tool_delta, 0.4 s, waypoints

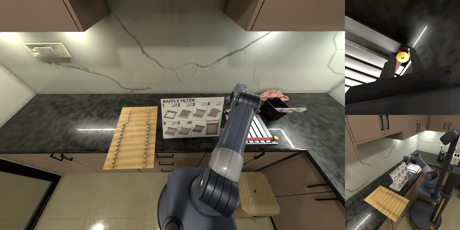R 461 730 624, 0 100 0, -72 0 70, 33. Base. Head 0 52. Camera 787, 0 78 62, 100 0 0

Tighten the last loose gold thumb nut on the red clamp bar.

R500500500500500567467 B500500500 E500500
